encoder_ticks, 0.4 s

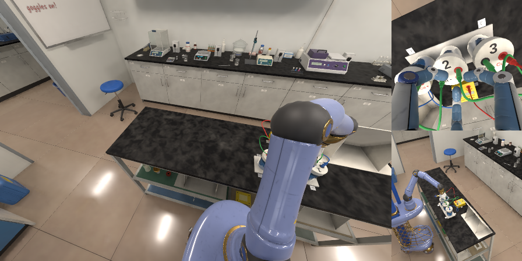R joints -15 31 -59 104 38 60 -99, 471 -210 147, 13 2 -99, 75 65 11, 30, tips 0 -26 134, 19 11 133, -18 11 133. Torso joints 530. Base. Head 15 47. Camera 17 171 704, 66 18 -73, 26 -97 0
1873,2402,1373,3233,2480,2725,918,30,0,-26,134,19,11,133,-18,11,133,530,0,0,2048,2218,2583

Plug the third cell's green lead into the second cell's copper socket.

1859,2345,1316,3207,2409,2799,897,26,0,-21,133,19,11,133,-19,11,132,530,0,0,2048,2217,2583
